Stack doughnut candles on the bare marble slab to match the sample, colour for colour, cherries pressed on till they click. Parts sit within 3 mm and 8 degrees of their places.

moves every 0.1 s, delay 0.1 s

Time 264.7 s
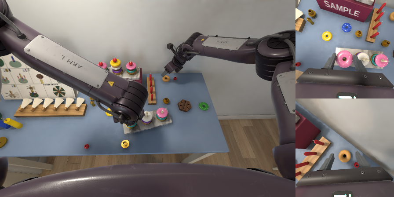C556 R529644397471591530572500570068e577548311 L479631317489590541597500524054e430525306 E498556

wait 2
L499501499
L498504499
L498507499
L499510499
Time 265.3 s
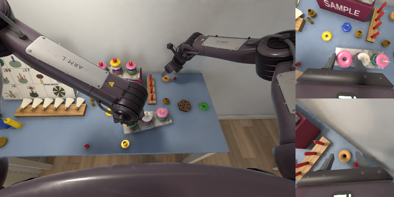C556 R529644397471591530572500570068e577548311 L478633317489591541597501524054e430526306 E498556

L500512499
L500513499
L500511498
L499508499
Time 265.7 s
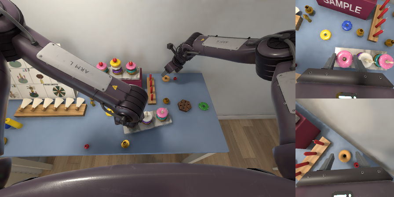C556 R529644397471591530572500570068e577548311 L479638318489591541597501524054e431530307 E498556

L499504499
hold
hold
hold
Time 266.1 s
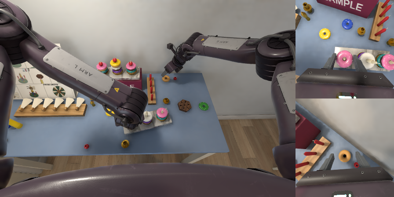C556 R529644397471591530572500570068e577548311 L478640317489590541597501524054e432532308 E498556

hold
L499500499
L499501499
L500501499
L500501499
hold
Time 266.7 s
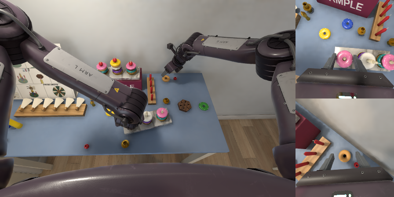C556 R529644397471591530572500570068e577548311 L478641317489591541597501524054e432532308 E498556

L500501499
L500502499
L499502499
L499502499
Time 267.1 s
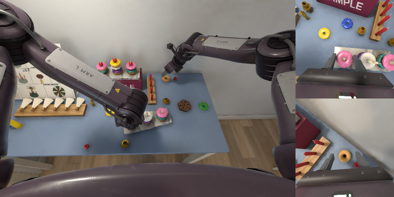C556 R529644397471591530572500570068e577548311 L478642318489591541597501524054e432533308 E498556

hold
L500501499
L500501499
L500501498
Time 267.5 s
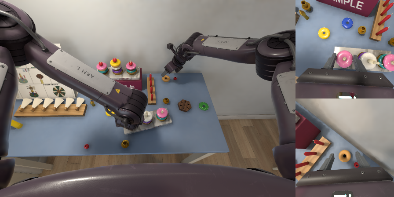C556 R529644397471591530572500570068e577548311 L478642318489590541597500524054e432533308 E498556

L499501498
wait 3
L499501498500500500510
hold
hold
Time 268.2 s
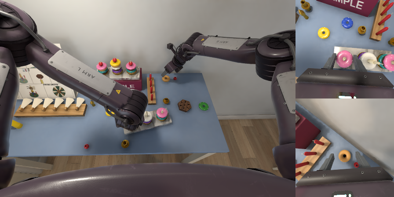C556 R529644397471591530572500570068e577548311 L478643318489590542597500524054e433533308 E498556

hold
hold
L500499499
L500498499
L500496499
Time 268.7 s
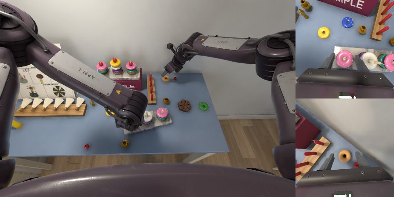C556 R529644397471591530572500570068e577548311 L478643317489590541597500524064e433534308 E498556

L500491499
L499486499
L498481499
L497476499e490482493
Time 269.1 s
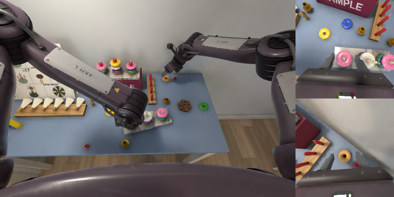C556 R529644397471591530572500570068e577548311 L478640317489590541597500524064e432531308 E498556

L491475503
L481479509
L471487516
L464497521
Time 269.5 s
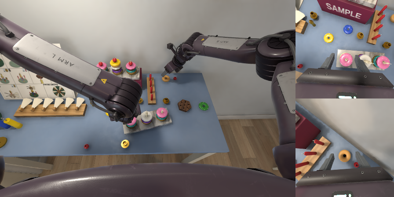C556 R529644397470591530572500570068e577548311 L474630320489590541597500524064e424524304 E498556

L461503522499500500506
L461504522
L465508520e461518482
L471518516e466531487
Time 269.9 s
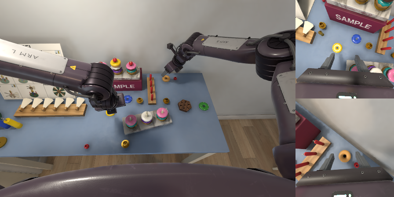C556 R529644397471591530572500570068e578548311 L458630329489591540597501524064e405525296 E498556

L479525512e477532493
L487527508e489526498
L494525504e494524500
L497520502e495521499
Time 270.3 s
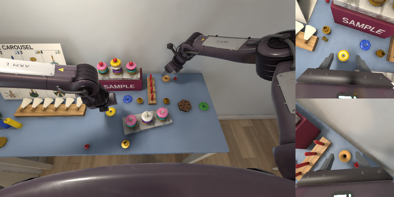C556 R530644397471591530572500570068e578548311 L449640336489591540597500524070e395537292 E498556

L498513502e498513500
L498508501e500506501
L499504500e501502501
hold
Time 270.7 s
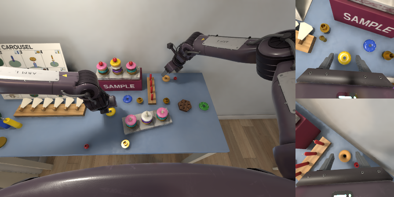C556 R529644397471591530572500570068e578548311 L447647337489591540597501524070e393544292 E498556

hold
hold
hold
R500500498
R500502498
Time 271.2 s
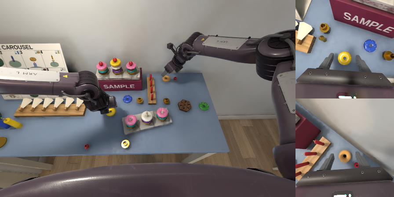C556 R529644397471591530572500570068e578548311 L447647337489591541597501524070e393543292 E498556

R500505498
R501509497
R501513497
R501514497
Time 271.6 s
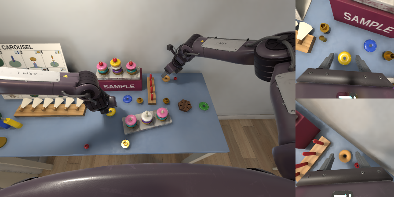C556 R529647396471591530572500570068e577549311 L447647337489591541597501524070e393543292 E498556

R500515497
R500516497
R500513498
R500510498
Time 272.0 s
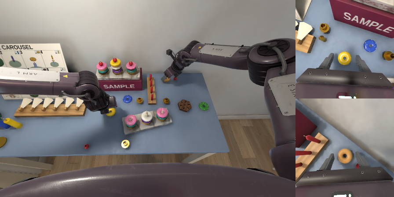C556 R530654396471591530572500570068e576554312 L447647337489591541597501524070e393543292 E498556

R500506499
R500503499
hold
R501499498
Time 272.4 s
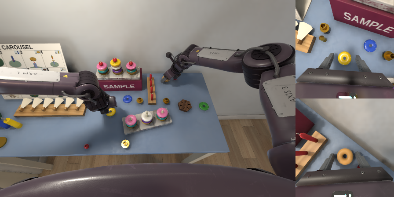C556 R529657396471591530572500570068e575556312 L447647337489591541597501524070e393543292 E498556

R501499498500500500496
hold
R500499499
hold
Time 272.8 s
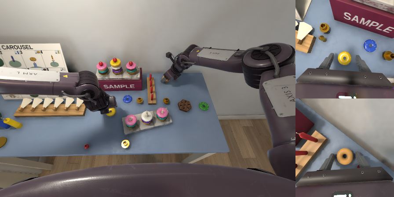C556 R530657396471591530572500570068e575556312 L447647337489591541597501524070e393543292 E498556

R500499498500500500496
hold
R501499499500500500496
hold
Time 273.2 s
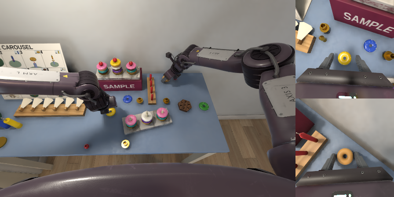C556 R529657396471591530572500570060e575556312 L447647337489591541597501524070e393543292 E498556

R500499498500500500496
hold
R500499499500500500496
hold
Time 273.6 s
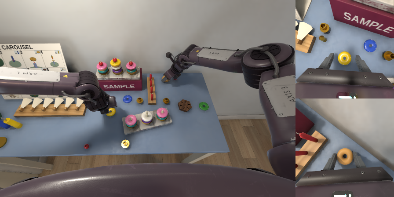C556 R529657396471591530572500570052e575556312 L447647337489591541597501524070e393543292 E498556

R501499498500500500496
hold
hold
R500499499
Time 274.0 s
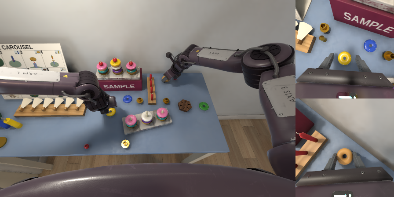C556 R530657396471591530572500570049e575556312 L447647337489591541597501524070e393543292 E498556

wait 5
R500498498
hold
hold
hold
R500496499
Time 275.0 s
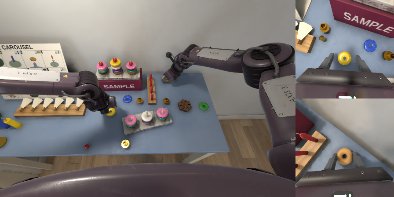C556 R529657396471591530572500570049e575556312 L447647337489591541597501524070e393543292 E498556

R501493499
R501488498
R500484496
R501478494
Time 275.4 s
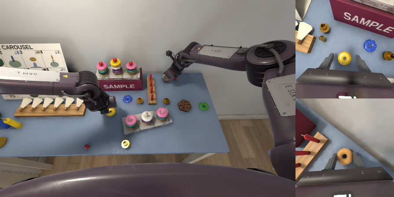C556 R529654395471591530572500570049e576554312 L447647337489591540597501524070e393543292 E498556

R500473492
R498469487
R495467480500500500500
R491470473500503500500
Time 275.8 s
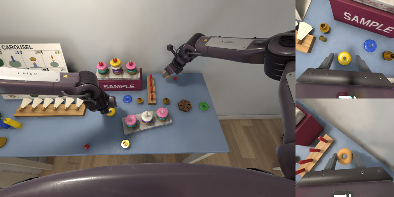C556 R529642391471591530572500570049e581547310 L447647337489591540597501524070e393543292 E498556

R488476467500506500500
R486482464500508500500
R485486462500510500500e508489494
R484488461500511500500
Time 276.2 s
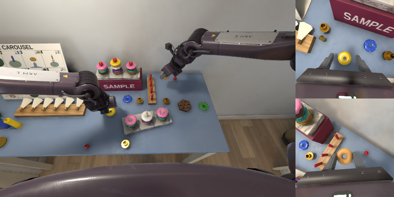C556 R523632377474590534579500562049e590539305 L447647337489591541597501524070e393543292 E498556

R484488461500512500500 L500499499500500499500
R484488461499513500500
R484488461499513500500
R484487461500512500500
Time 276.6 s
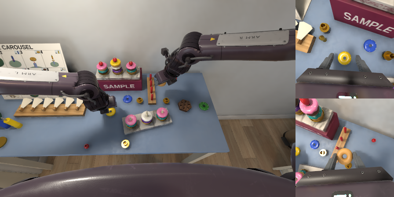C556 R516627360480591538589500546049e592535303 L447647337490591540597500524070e393543292 E498556

R485488461500511500500e487490504
R485491460500511500500
R483493460500509500500
R482497460500507500500
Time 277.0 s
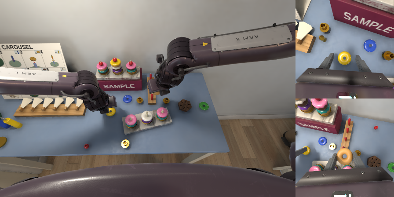C556 R509622343487590541595500530049e587531305 L447647337490591540597500524070e393543292 E498556

R483501462500505500500
R485503467
R487504473
R490504478
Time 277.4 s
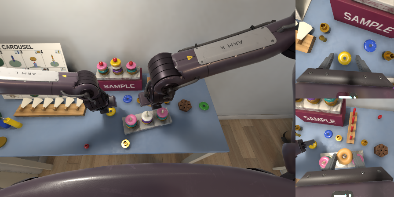C556 R502623328489590542597500525049e577530309 L447647337490591540597500524070e393543292 E498556

R493503483
R496502488
R498502492
Re496498500
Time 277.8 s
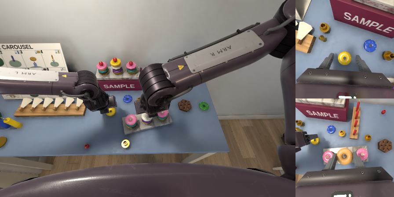C556 R499624322489590542597500525049e571531311 L447647337490591540597500524070e393543292 E498556

hold
hold
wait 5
R501500499
R501501499
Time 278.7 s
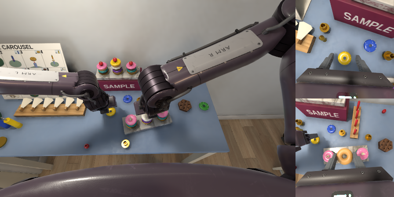C556 R499625322489590542597500525049e570530311 L447647337490591540597500524070e393543292 E498556

R501502499
R501503499
R501504499
R500505499
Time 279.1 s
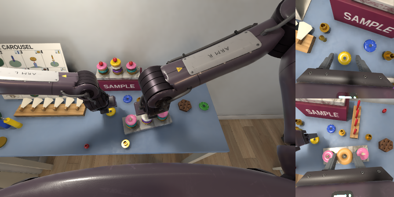C556 R499626322489590542597500525049e570531311 L447647337490591540597500524070e393543292 E498556

R500505499
R501505499
R501504499
R501504499
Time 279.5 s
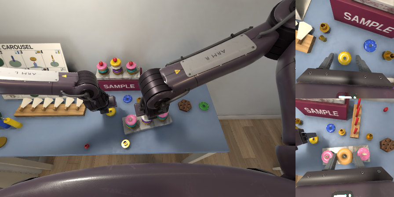C556 R499628322489590541597500525049e569533311 L447647337490591540597500524070e393543292 E498556

R501505499
R501506499
R501505498
R501505498
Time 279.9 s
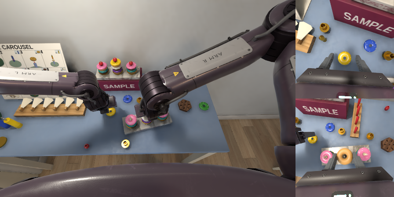C556 R499631322489590542597500525049e569534312 L447647337490591540597500524070e393543292 E498556

R501505499
R501505500
R501505500
R501505499
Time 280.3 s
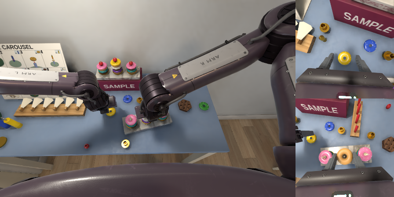C556 R499633322489590542597500525049e569536312 L447647337490591540597500524070e393543292 E498556

R501505498
R501504498
R502505499
R502505500
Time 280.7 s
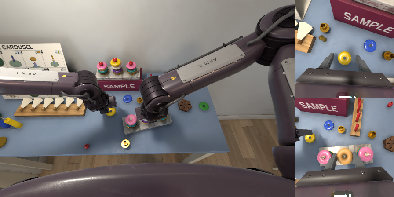C556 R499636322489590542597500525049e568537313 L447647337490591540597500524070e393543292 E498556

R502505500
R502504499
R502504499
R501503499
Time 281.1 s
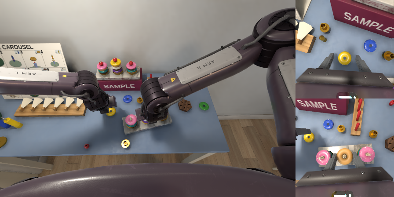C556 R499638322489590541597500525049e568539313 L447647337490591540597500524070e393543292 E498556

R501502499
R501501499
hold
R501500499
